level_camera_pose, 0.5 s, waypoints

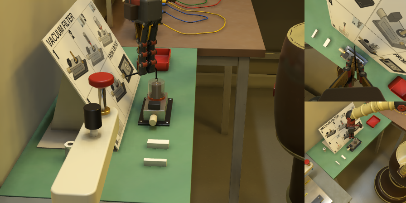R -24 483 1181, 0 100 -4, -58 3 82, 3. Camera 616, 0 44 90, 100 1 0
R494621545500600496442503582003

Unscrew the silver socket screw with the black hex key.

R497621543502600497416504553000
